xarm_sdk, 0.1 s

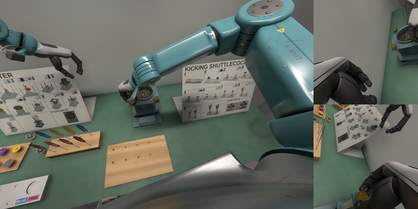R 483 -9 156, 0 -1 -100, 80 60 0, 18, tips 15 29 124, 22 62 125, 4 63 125. L 634 189 253, 0 0 -100, -59 80 0, 19, tips 15 -30 125, 21 -64 126, 4 -64 125. Base. Head -19 53. Camera 153 -24 535, 57 -20 -80, -33 -95 0
right.set_servo_cartesian([483.3, -9.3, 156.2, -179.8, 0.3, 126.6])
right.set_gripper_position(160)
right.move_thumb(14.8, 29.2, 123.9)
right.move_index(21.6, 62.0, 125.3)
right.move_middle(4.0, 62.6, 125.0)
left.set_servo_cartesian([633.8, 188.9, 252.9, -180.0, 0.1, -143.6])
left.set_gripper_position(172)
left.move_thumb(15.0, -29.8, 124.5)
left.move_index(21.2, -64.3, 125.8)
left.move_middle(3.7, -64.1, 125.1)
base.move(0.0, 0.0, 0.0)
head.move(-19.0, 52.8)

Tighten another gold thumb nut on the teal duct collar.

right.set_servo_cartesian([484.0, -9.7, 156.1, -179.8, 0.3, 112.1])
right.set_gripper_position(26)
right.move_thumb(15.6, 37.2, 121.9)
right.move_index(20.6, 54.9, 123.2)
right.move_middle(4.0, 60.6, 124.0)
left.set_servo_cartesian([634.1, 189.2, 252.7, -179.9, 0.0, -143.6])
left.set_gripper_position(173)
left.move_thumb(15.0, -29.9, 124.5)
left.move_index(21.2, -64.7, 125.8)
base.move(0.0, 0.1, 0.0)
head.move(-18.8, 52.8)
